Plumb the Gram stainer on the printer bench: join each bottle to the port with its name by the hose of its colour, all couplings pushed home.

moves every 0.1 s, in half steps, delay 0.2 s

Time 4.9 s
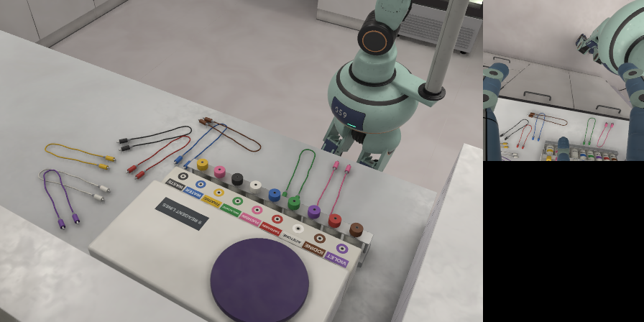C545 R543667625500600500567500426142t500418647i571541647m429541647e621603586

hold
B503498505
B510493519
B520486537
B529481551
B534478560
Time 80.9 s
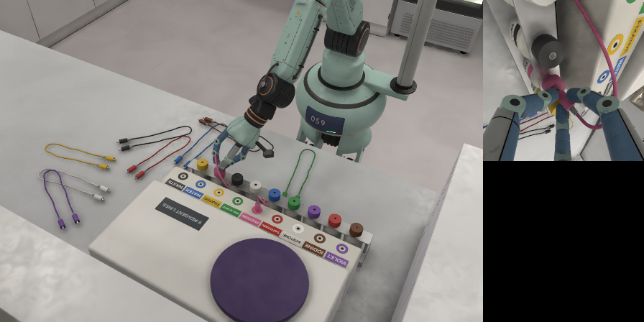C545 R486726475443579477426439471012t500484647i512506647m488505647e558621545

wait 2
Ri505503500m494503500
Ri506503500
Ri506503499m494503499
Ri504503500m495503500
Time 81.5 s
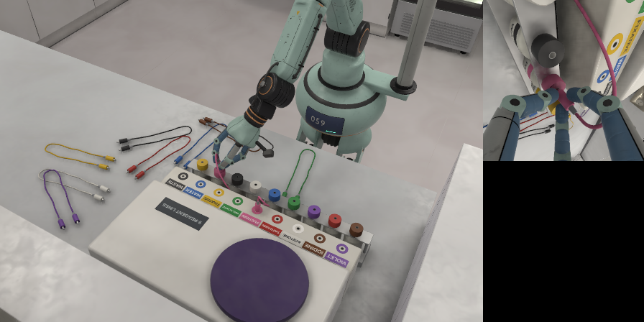C545 R486726475443579477426439471015t500484647i514506647m486505647e558621545

Ri500501500m499502500
Rm501501501
Ri498499500
hold
hold
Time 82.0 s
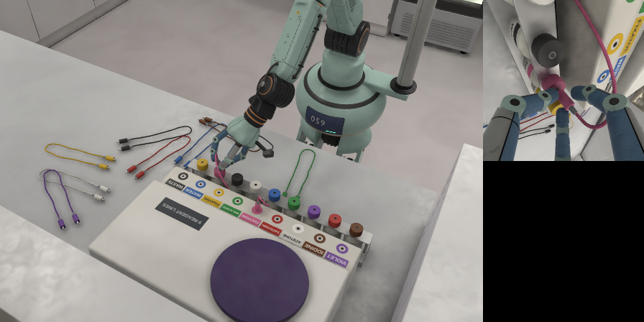C545 R486726475443579477426439471021t500484647i517509647m482509647e558621545

R503494500t500496500i500501500m500501500
R504488501
R504484501
R503484500
R500490500
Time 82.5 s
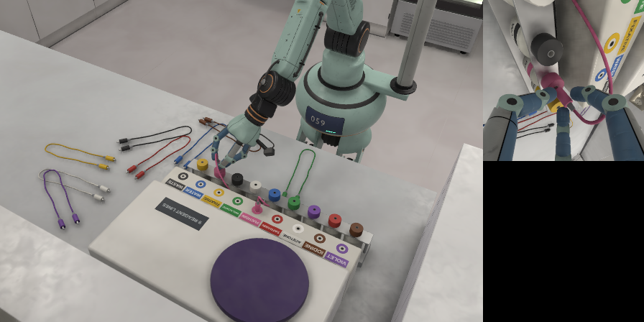C545 R487724475443579477426439471023t500481647i517509647m483509647e559620546

R500496500
hold
hold
Ri494497501m506497501
Ri490494496m510494496
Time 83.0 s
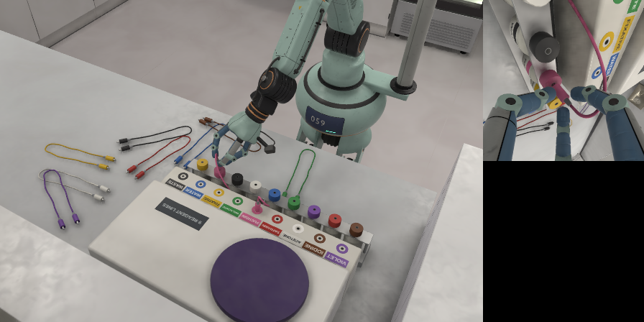C545 R487722475443579477426439471023t500480647i517509647m483510647e559619547

Ri489494495m511494495
Ri488493494m512493494
Ri491495495m510495495
Ri490495495m510495495
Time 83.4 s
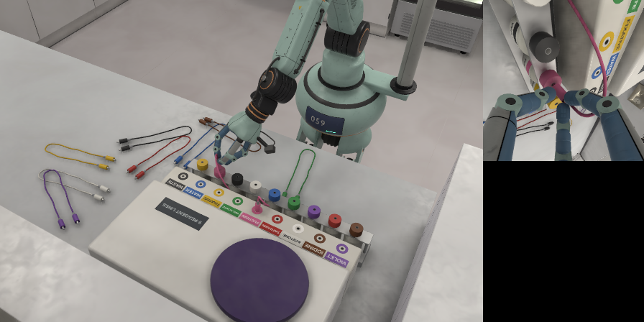C545 R487722475443579477426439471009t500480647i508504644m492504644e559619547

hold
Rm510497495
hold
Ri490497495
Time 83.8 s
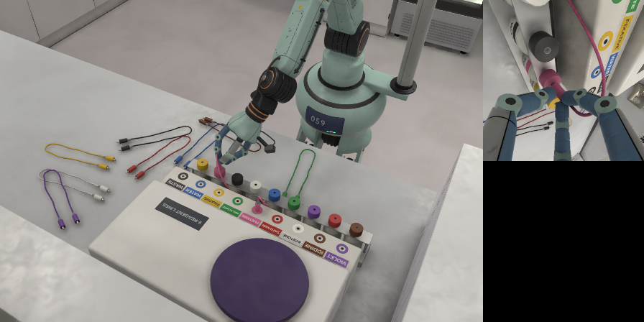C545 R487722475443579477426439471008t500480647i508502644m492502644e559619547

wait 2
R500506500
R500508500
R500510500
R503512500
R504514501
R504514501
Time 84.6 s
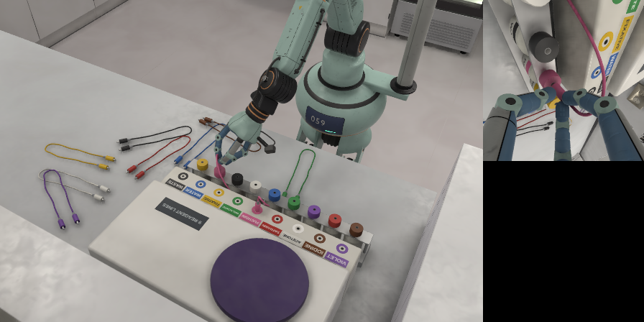C545 R487722475443579477427439471008t500480647i508503644m492503644e559619547

R503514500
R500514500i490495494
R500514500
R500514500
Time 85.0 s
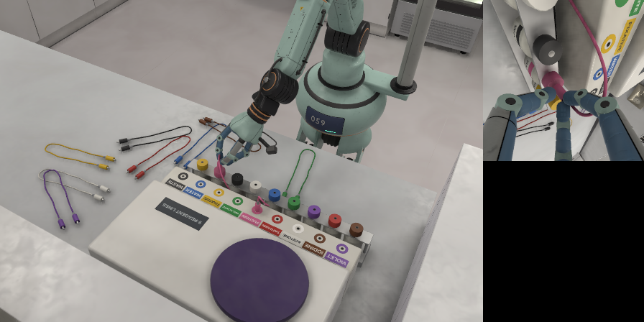C545 R488723475443579477427438471009t500480647i508504645m492504645e560619547

R500514500m509495495
hold
R499514499
hold
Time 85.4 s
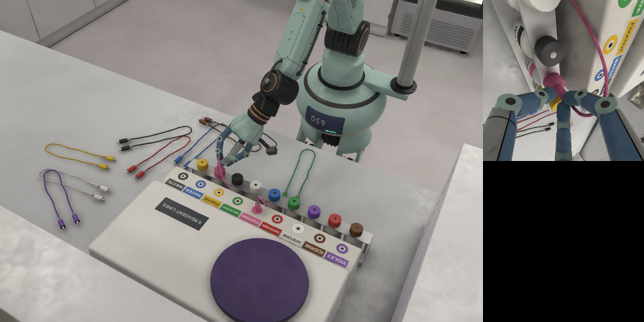C545 R488724475443579477427438471009t500480647i508504645m492505645e559620547

hold
R497508497
R497500497
R497496497
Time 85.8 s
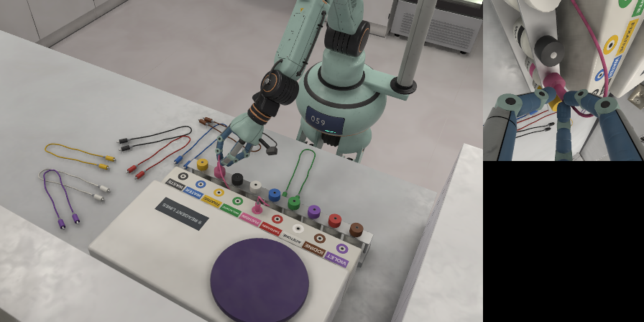C545 R488724475443579477427438471009t500480647i508504645m492505645e559620547

R499492499
R500492500
Ri491499495m510499495
R503496500m509499496
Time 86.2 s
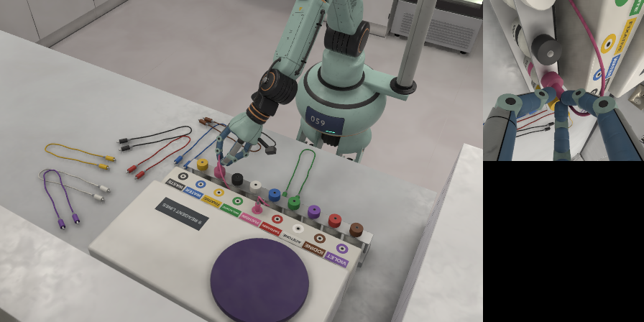C545 R488723475443579477426439471007t500480647i507501644m492501644e559619547

hold
Rm508498496
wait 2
R500496500
R500494503
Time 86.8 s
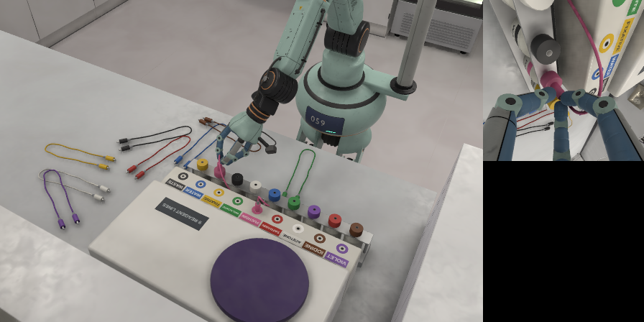C545 R488722475443579477426439471007t500480647i506501644m492501645e560619547

R500494503
R501496501
R501496501
hold
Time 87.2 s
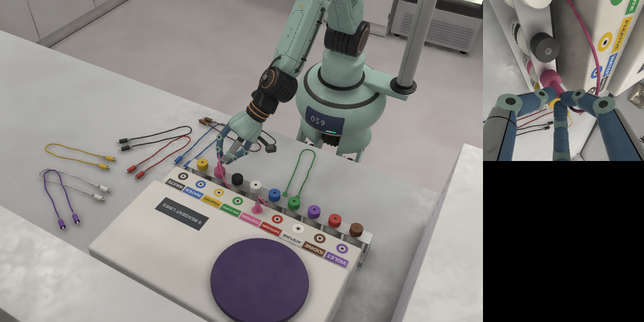C545 R488721475443579477426439471007t500480647i506501644m492500644e560619548

hold
R500500500
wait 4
R504484501497500500500t500502500i502503501m500503500
R511462505494500500500t500499500i514509505m489510503
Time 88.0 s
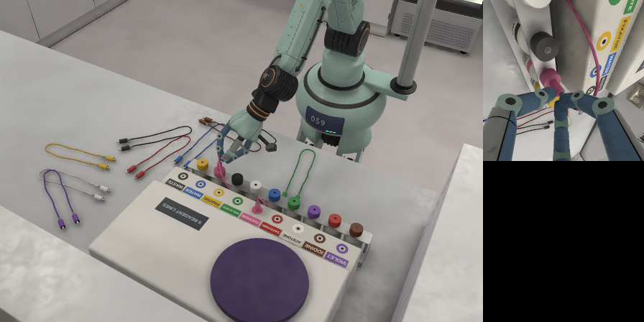C545 R488721475443579477426439471004t500480647i504501642m494500644e560618548

R524442512490502499500t500499500
R534434519486504495500
R546442525483508489500
R551456528481512482500
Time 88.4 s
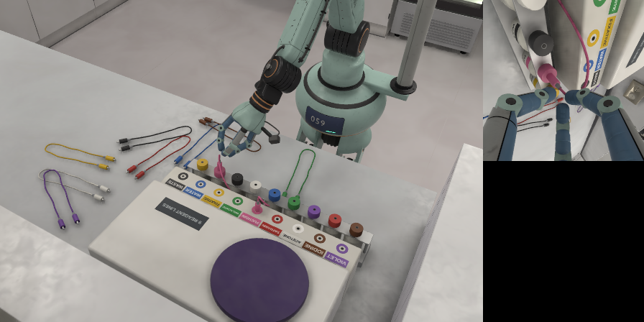C545 R490713476443578474426438474017t500480647i513507646m487507646e564614553

R551472525481516476500
R547488523483516475500
R541500521484516473500
R537506516485516475500
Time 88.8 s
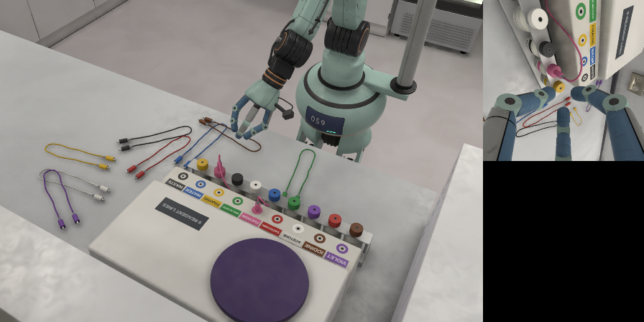C545 R501703482450581468417445489024t500480647i517509647m483510647e571608565

R536508512485516475500
R533510509485516475500
R530514507485518475500
R528516502485518475500
